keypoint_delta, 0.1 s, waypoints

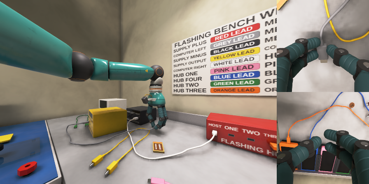R 479 -48 -24, 0 100 1, -85 0 53, 4, tips 0 -11 146, 12 10 147, -12 10 147. L 78 149 417, 0 100 0, -64 0 77, 9, tips 0 14 145, 12 -12 146, -12 -14 147. Base. Head 22 0. Camera 185, 0 0 100, 100 0 0

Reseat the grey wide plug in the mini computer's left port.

R500500500504500498496500502t500500500i500501500m500500500 L467479512515501491501500503t500487495i500508497m500511496 B500500500 E499500
